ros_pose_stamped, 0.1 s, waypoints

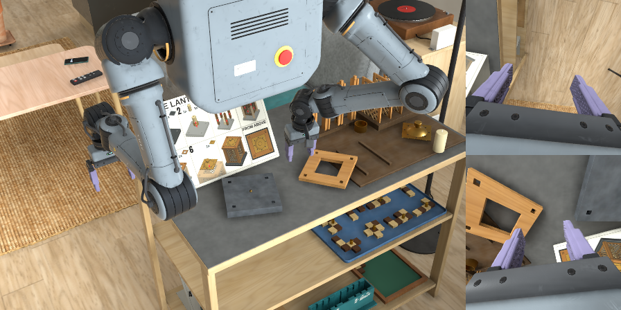R 171 -288 940, 18 -7 -98, 19 98 -4, 63. L 275 280 1009, 0 0 -100, 0 100 0, 94. Base. Camera -991 533 1966, 72 -36 -59, -48 -87 -5
right_pose: {position: {x: 0.1713, y: -0.2877, z: 0.9403}, orientation: {x: 0.094, y: 0.991, z: -0.027, w: 0.093}}
right_gripper: {position: 0.0630}
left_pose: {position: {x: 0.2745, y: 0.2795, z: 1.0092}, orientation: {x: 0.000, y: -1.000, z: 0.000, w: 0.000}}
left_gripper: {position: 0.0940}
base: {forward: 0.0000, left: 0.0000, turn_left: 0.000}

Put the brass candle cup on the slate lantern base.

right_pose: {position: {x: 0.1949, y: -0.3692, z: 0.9403}, orientation: {x: 0.119, y: 0.985, z: -0.035, w: 0.121}}
left_pose: {position: {x: 0.2751, y: 0.2794, z: 1.0089}, orientation: {x: 0.000, y: -1.000, z: 0.000, w: 0.000}}
base: {forward: -0.0001, left: -0.0003, turn_left: 0.001}
